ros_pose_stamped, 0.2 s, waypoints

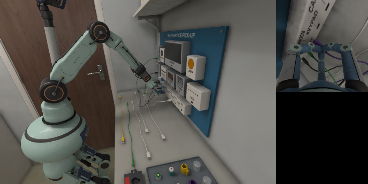R 604 170 108, 58 -7 -81, -81 3 -59, 3, tips 0 -10 130, 8 2 133, -9 3 133. Base. Camera 319 -678 539, 12 90 -42, 98 -17 -9
pose: {position: {x: 0.6038, y: 0.1696, z: 0.1082}, orientation: {x: -0.657, y: 0.688, z: -0.237, w: 0.199}}
gripper: {position: 0.0026}
thumb: {thumb_x: 0.0000, thumb_y: -0.0102, thumb_z: 0.1304}
index: {index_x: 0.0081, index_y: 0.0024, index_z: 0.1327}
middle: {middle_x: -0.0087, middle_y: 0.0028, middle_z: 0.1325}
base: {forward: 0.0000, left: 0.0000, turn_left: 0.000}

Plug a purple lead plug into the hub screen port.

pose: {position: {x: 0.6058, y: 0.1692, z: 0.1082}, orientation: {x: -0.657, y: 0.688, z: -0.237, w: 0.198}}
gripper: {position: 0.0000}
thumb: {thumb_x: 0.0000, thumb_y: -0.0100, thumb_z: 0.1305}
index: {index_x: 0.0026, index_y: 0.0015, index_z: 0.1294}
middle: {middle_x: -0.0040, middle_y: 0.0022, middle_z: 0.1290}
base: {forward: -0.0001, left: 0.0000, turn_left: 0.000}
